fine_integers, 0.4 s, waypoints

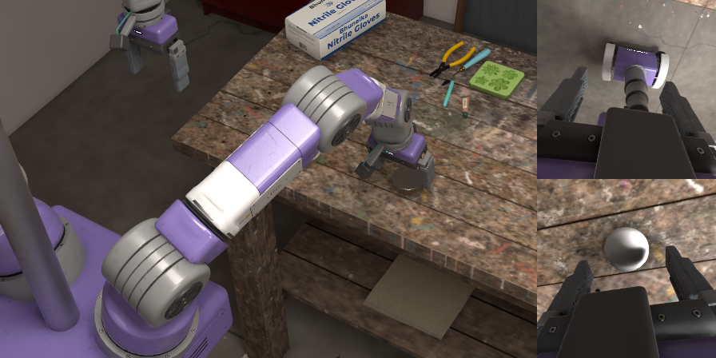R 625 -239 49, 31 0 -95, 0 -100 0, 94. L 407 138 302, 0 0 -100, 0 -100 0, 94. Camera -462 -793 1291, 54 44 -72, 56 -82 -9
62498,-23940,4945,-31008,-2,-4877,9400,40690,13783,30177,-31416,1,-5,9400

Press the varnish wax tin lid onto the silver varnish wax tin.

64048,-23965,1975,-31002,-19,-4937,9400,40679,13786,30185,-31416,0,-1,9400
